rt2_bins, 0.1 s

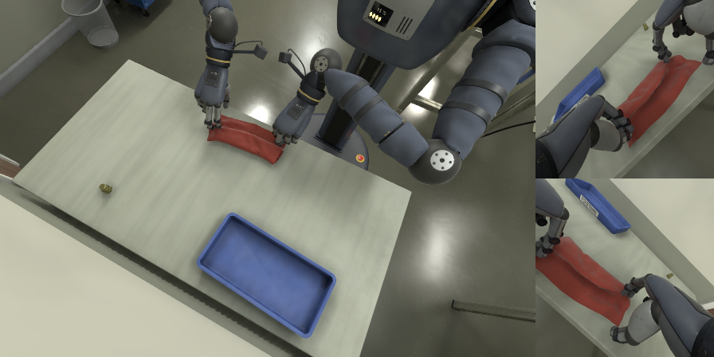R 447 -277 912, 5 1 -100, 96 27 5, 61, tips 15 10 124, 24 84 125, 6 89 125, -10 40 66, -21 39 59. L 409 -95 902, 7 -1 -100, -99 11 -7, 0, tips 15 -43 123, 23 -50 125, 6 -49 125, -10 -43 56, -22 -42 51. Camera 756 48 1536, -33 -16 -93, -54 84 5

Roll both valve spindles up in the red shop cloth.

0 128 128 125 128 128 128 114 128 129 128 128 127 128 128 127 128 128 128 128 128 128 128 128 128 126 128 128 128 255 128 128 128 128 128 128 128 128 128 128 128 128 128 128 128
